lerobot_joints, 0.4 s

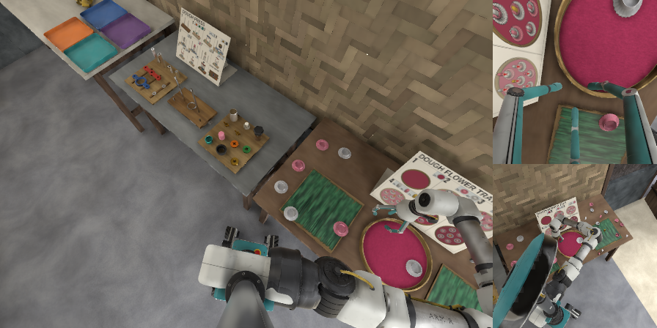R joints 56 101 -74 100 -87 71 46, 332 -563 86, -1 0 -100, -69 73 0, 61, tips 0 -37 199, 32 18 199, -32 19 199. Torso joints 376. Base. Camera 52 -1 1077, 39 8 -92, 20 -98 -1
{"j1.pos": 56.0, "j2.pos": 101.2, "j3.pos": -73.7, "j4.pos": 100.0, "j5.pos": -87.0, "j6.pos": 70.8, "j7.pos": 46.0, "grip.pos": 35, "thumb_x.pos": 0.0, "thumb_y.pos": -37.4, "thumb_z.pos": 199.1, "index_x.pos": 32.0, "index_y.pos": 18.4, "index_z.pos": 199.3, "middle_x.pos": -31.8, "middle_y.pos": 18.6, "middle_z.pos": 199.4, "t1.pos": 375.8, "forward.pos": 0.0, "left.pos": 0.0, "turn_left.pos": 0.0}

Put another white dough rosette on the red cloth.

{"j1.pos": 58.2, "j2.pos": 86.1, "j3.pos": -67.2, "j4.pos": 97.1, "j5.pos": -93.7, "j6.pos": 80.2, "j7.pos": 57.5, "grip.pos": 35, "thumb_x.pos": 0.0, "thumb_y.pos": -37.6, "thumb_z.pos": 199.1, "index_x.pos": 32.3, "index_y.pos": 18.4, "index_z.pos": 199.4, "middle_x.pos": -32.9, "middle_y.pos": 19.0, "middle_z.pos": 199.4, "t1.pos": 375.8, "forward.pos": 0.0, "left.pos": 0.2, "turn_left.pos": 0.0}
